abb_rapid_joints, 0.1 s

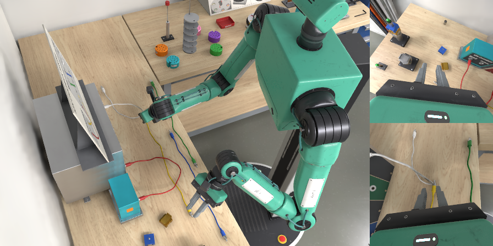R joints 17 9 -32 101 -24 -108 81, 565 -215 59, 32 -54 -78, -86 -51 0, 25. L joints -3 14 -7 140 -11 -104 36, 452 312 176, 55 31 -78, 49 -87 0, 25. Torso joints 779. Base. Camera 611 823 1327, -13 -60 -79, -99 17 4
T_ROB_R: MoveAbsJ [17.2,9.4,-32.4,100.5,-23.7,-108.1,81.3], vmax, fine, tool0;
T_ROB_R: g_MoveTo 25.4;
T_ROB_L: MoveAbsJ [-3.0,14.4,-7.5,139.7,-11.2,-103.9,35.6], vmax, fine, tool0;
T_ROB_L: g_MoveTo 25.2;
Set_torso [779.0];
Set_base [0.0,0.0,0.0];

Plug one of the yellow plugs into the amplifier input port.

T_ROB_R: MoveAbsJ [17.7,6.1,-30.4,95.6,-27.1,-110.2,87.5], vmax, fine, tool0;
Set_base [0.1,0.0,0.0];
